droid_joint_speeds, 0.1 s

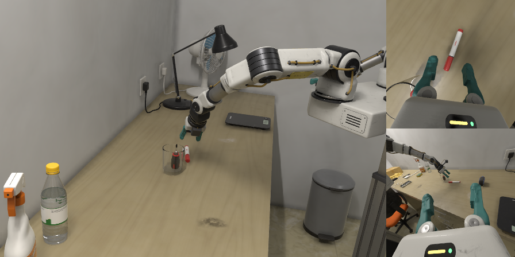R joints 76 77 57 118 28 48 42, 413 -109 301, 21 98 -7, 98 -21 2, 72. L joints 85 85 52 93 108 -21 -33, 463 433 103, 52 -13 -84, -41 -91 -11, 48. Torso joints 776. Camera -746 1291 691, 76 -55 -35, -56 -83 8

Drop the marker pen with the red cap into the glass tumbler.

[0.00, 0.00, 0.00, 0.00, 0.00, 0.00, 0.00, 0.00, 0.05, 0.18, -0.01, -0.10, 0.17, 0.08, 0.27, 0.34, 0.000]
